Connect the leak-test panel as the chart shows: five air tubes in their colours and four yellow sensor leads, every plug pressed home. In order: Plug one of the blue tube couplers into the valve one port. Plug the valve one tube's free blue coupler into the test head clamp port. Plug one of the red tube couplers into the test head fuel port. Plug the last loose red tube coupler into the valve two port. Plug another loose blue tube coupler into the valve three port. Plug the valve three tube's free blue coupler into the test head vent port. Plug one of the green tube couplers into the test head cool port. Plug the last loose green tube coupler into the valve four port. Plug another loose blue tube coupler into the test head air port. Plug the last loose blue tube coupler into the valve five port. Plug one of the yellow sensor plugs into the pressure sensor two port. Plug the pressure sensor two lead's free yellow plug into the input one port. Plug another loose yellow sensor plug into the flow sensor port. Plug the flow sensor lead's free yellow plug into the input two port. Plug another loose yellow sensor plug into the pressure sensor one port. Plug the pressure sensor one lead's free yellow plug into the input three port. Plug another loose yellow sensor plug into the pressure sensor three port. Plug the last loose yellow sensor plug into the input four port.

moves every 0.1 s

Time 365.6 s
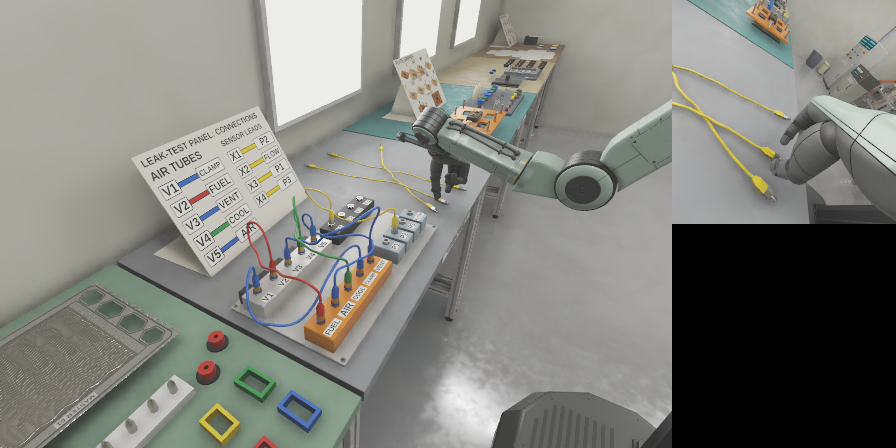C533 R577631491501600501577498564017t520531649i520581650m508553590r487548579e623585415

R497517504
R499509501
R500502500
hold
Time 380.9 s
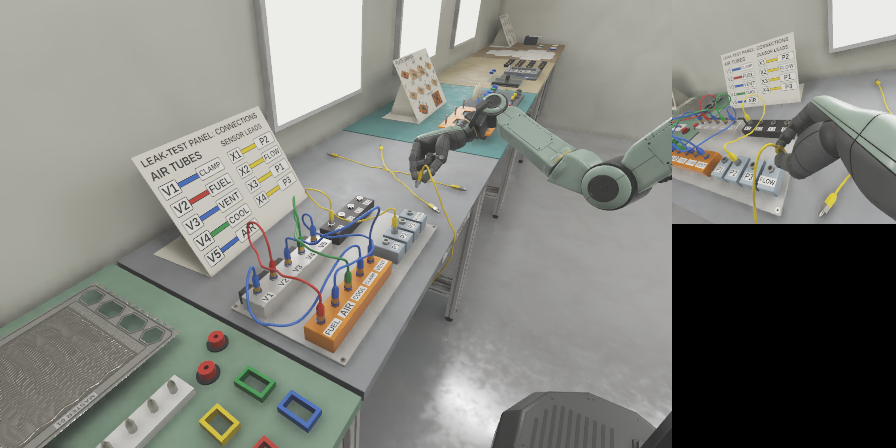C533 R554607470463564433415505552000t517543648i524567650m508554575r486552567e645591423

hold
Rt510525490i504476489
hold
hold
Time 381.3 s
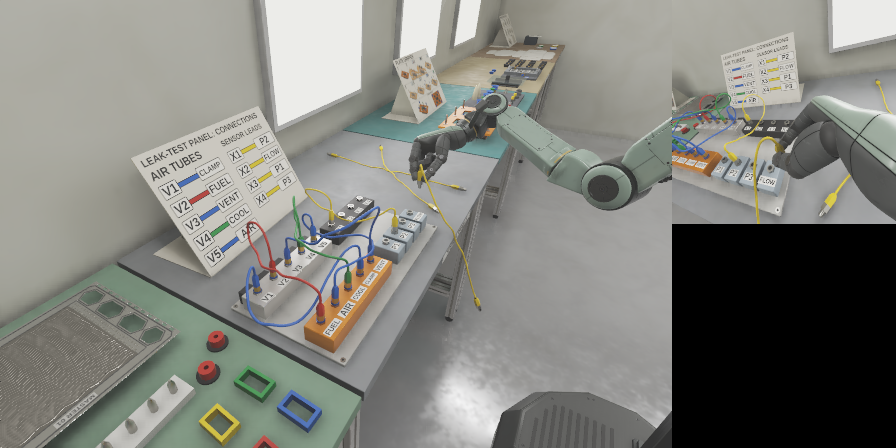C533 R554607470463564433415505552000t521542648i522567650m509554575r486552567e645591423

hold
hold
Rt504526490
hold
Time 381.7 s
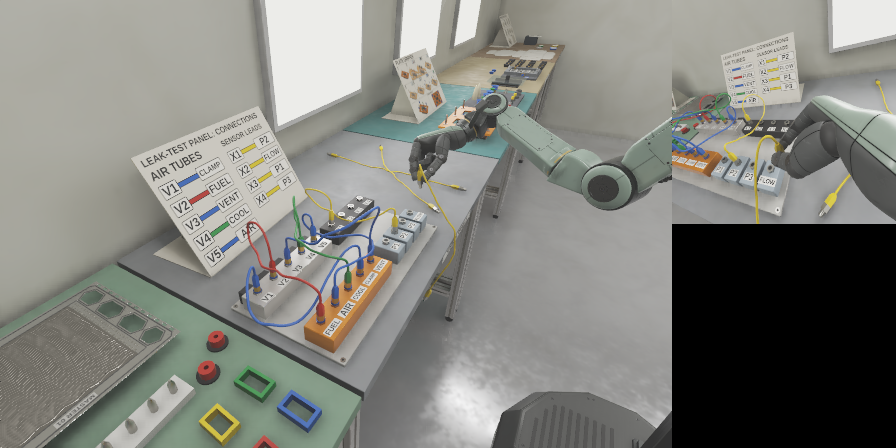C533 R554607470463564433415505552000t523542648i522567650m509554575r486552567e645591423

R495502491498500497500
R488505479496500493500
R485509475495500491500
R486514478495500492500
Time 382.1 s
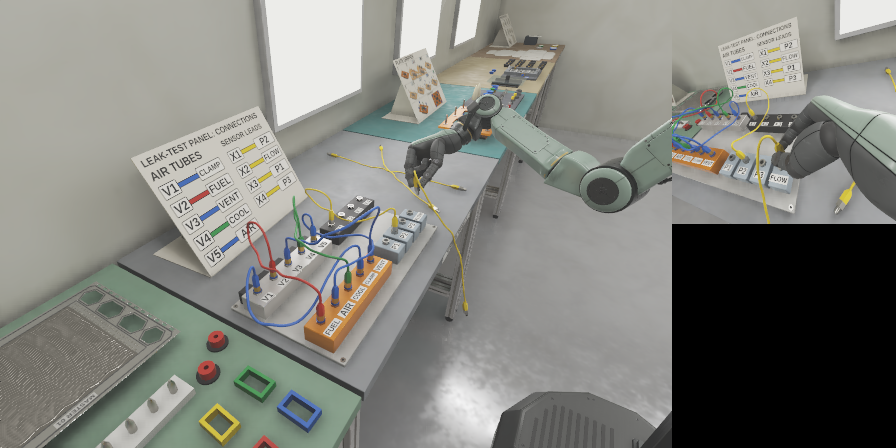C533 R551609464467564430415513551000t522542648i522567650m509554575r486552567e643591420

R491517486497500495500t503526490
R497519495
R499513500
R500505500
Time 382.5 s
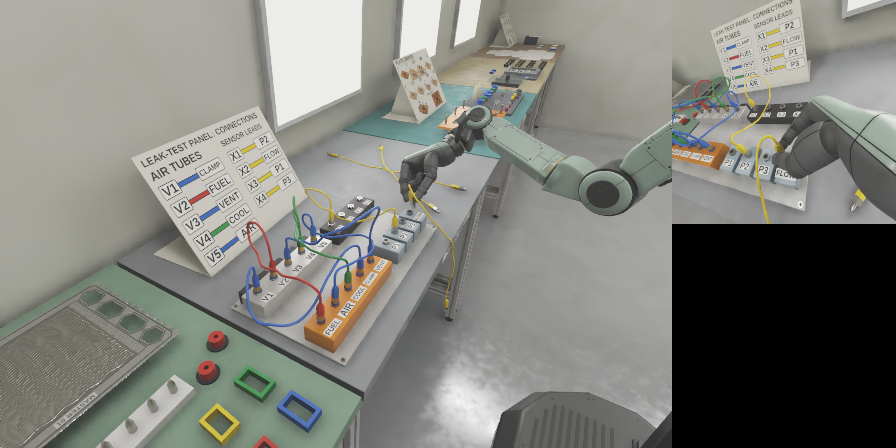C533 R548617459471563427416520550000t522542648i522567650m509554575r486552567e642591419

R500500500500501500500
hold
hold
R500500500
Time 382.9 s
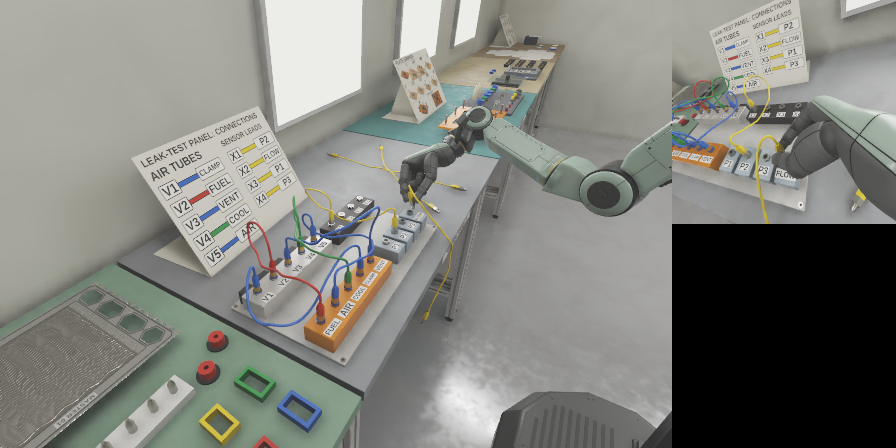C533 R548617459471563428416520551000t522542648i522567650m509554575r486552567e642592419

Rt503525490
hold
hold
hold
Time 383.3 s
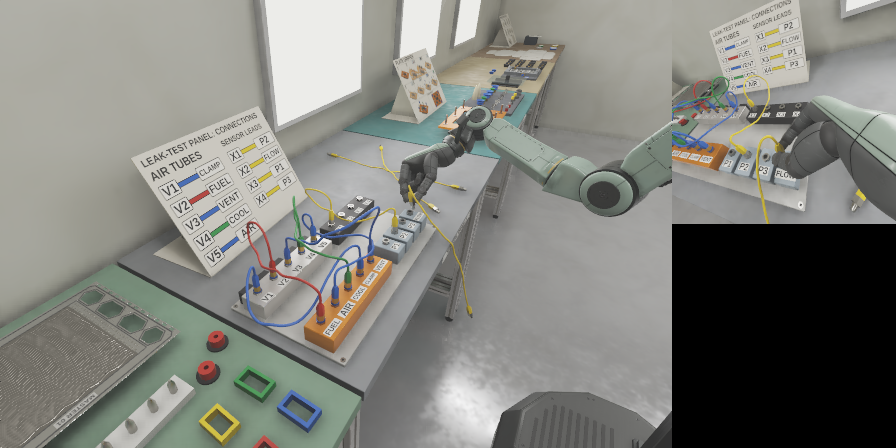C533 R548617459471563428416520551000t522542648i522567650m509554575r486552567e642592419

hold
hold
Rt502525490i505475489
hold
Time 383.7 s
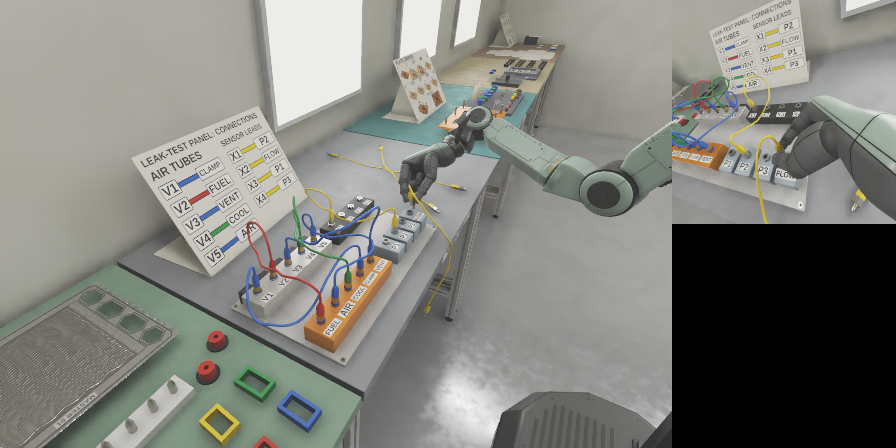C533 R548617459471563428416520551000t521542648i522567650m509554575r486552567e642592419

hold
hold
hold
hold
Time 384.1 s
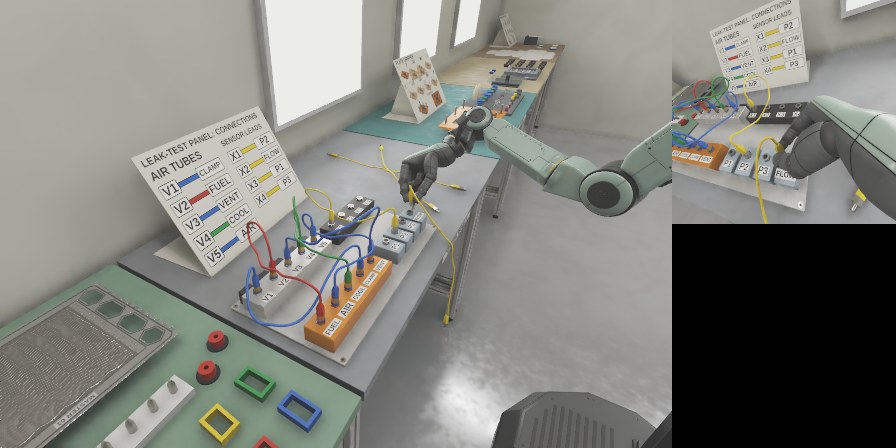C533 R548617459471563428416520551000t520542648i522567650m509554575r486552567e642592419

hold
hold
hold
hold
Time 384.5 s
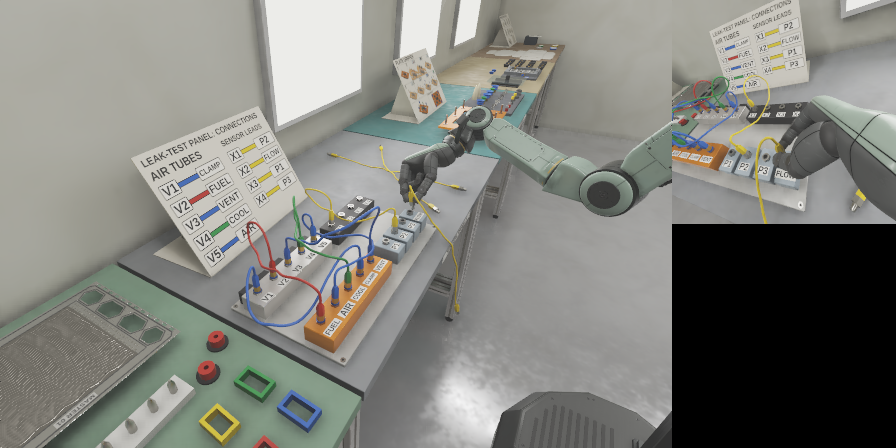C533 R548617459471563428416520551000t520542648i522567650m509554575r486552567e642592419

hold
hold
hold
hold
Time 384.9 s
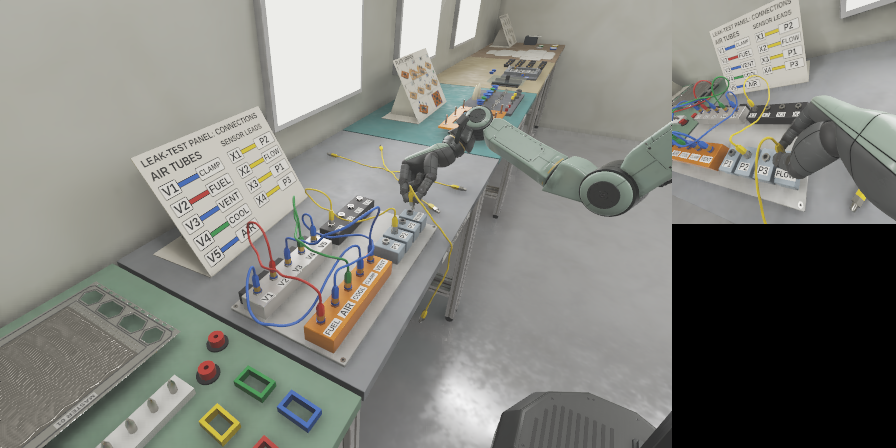C533 R548617459471563428416520551000t520542648i522567650m509554575r486552567e642592419

hold
hold
hold
hold
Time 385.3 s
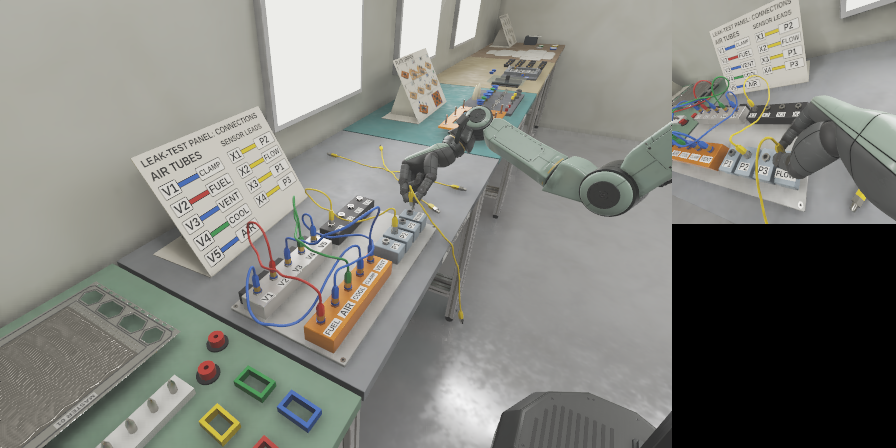C533 R548617459471563428416520551000t520542648i522567650m509554575r486552567e642592419

hold
hold
hold
hold
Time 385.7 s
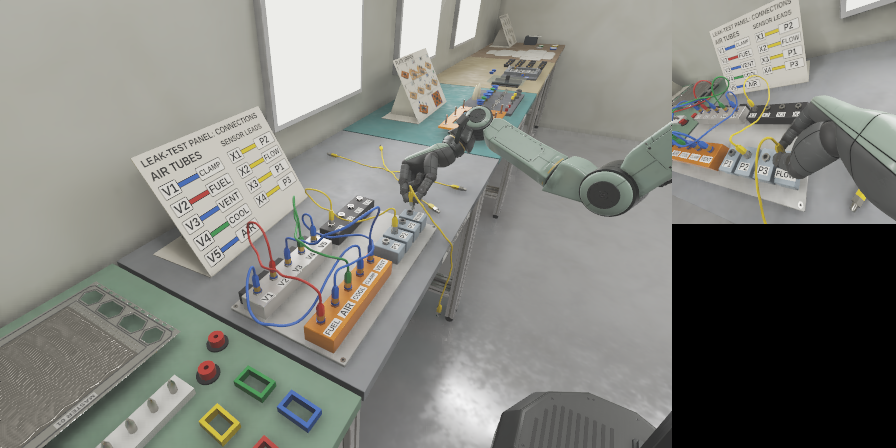C533 R548617459471563428416520551000t520542648i522567650m509554575r486552567e642592419

hold
hold
hold
hold
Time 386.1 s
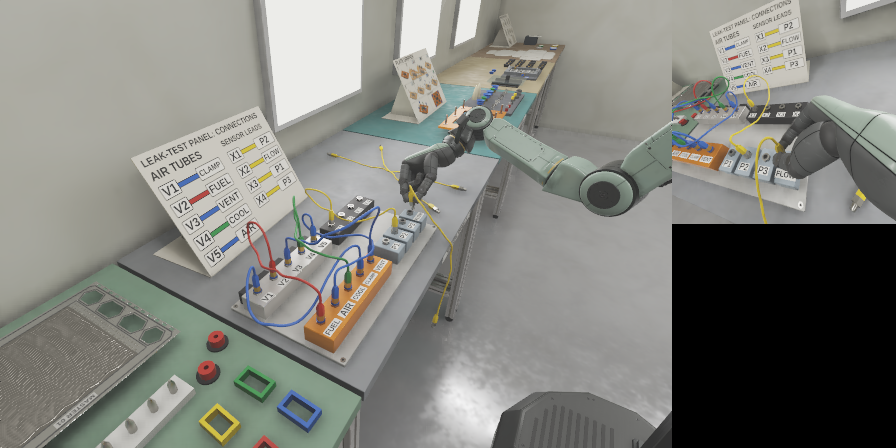C533 R548617459471563428416520551000t520542648i522567650m509554575r486552567e642592419

hold
hold
hold
hold
